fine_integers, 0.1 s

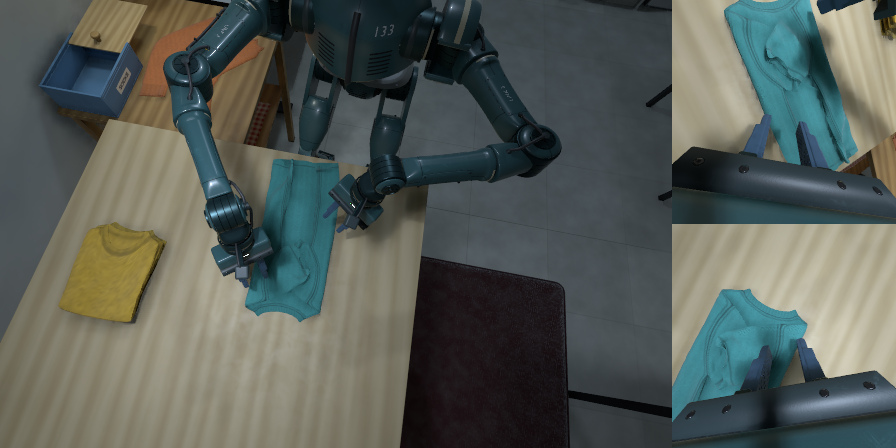R 670 -72 88, 34 21 -92, 70 -70 10, 36. L 493 66 104, 25 -39 -89, -45 -86 25, 36. Base. Camera 774 118 884, -33 -6 -94, -28 96 4
66999,-7226,8794,-27720,-11829,-6242,3564,49273,6597,10387,26960,-5910,4785,3598,0,0,0

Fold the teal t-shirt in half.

68265,-7768,8000,-26840,-12306,-6352,3564,52537,8286,10104,26741,-7349,4992,3598,-2,2,2
